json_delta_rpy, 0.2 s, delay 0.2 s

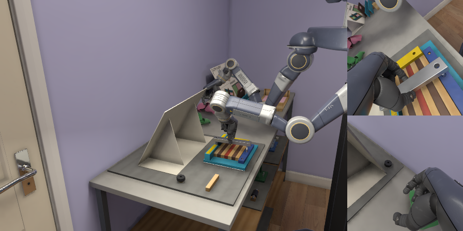R 421 -487 163, 11 24 -97, 91 -42 0, 26, tips 15 18 125, 15 75 125, 6 43 74, -10 40 66, -21 39 60. L 438 -141 89, -1 -1 -100, 64 77 -1, 10, tips 17 -29 124, 16 -63 125, 6 -45 62, -10 -43 56, -22 -42 51. Base. Camera 903 924 596, -18 -93 -32, -98 20 -4

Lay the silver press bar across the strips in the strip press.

{"right": {"grip": 0.28}, "left": {"position": {"x": 0.3, "y": -0.3, "z": -4.4}, "grip": 0.00}}
